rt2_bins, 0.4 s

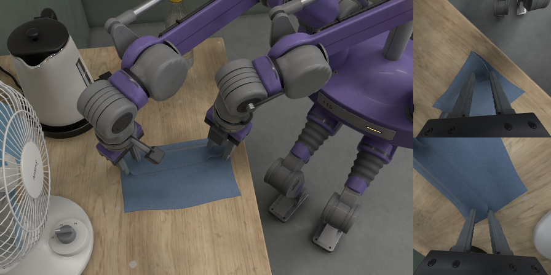R 562 -278 31, -14 -15 -98, 99 1 -15, 25. L 420 -155 30, -5 -20 -98, -2 98 -20, 30. Camera 822 139 761, -45 -37 -81, -62 78 -1

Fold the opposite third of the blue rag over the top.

0 149 128 123 144 105 127 128 133 142 136 136 126 130 134
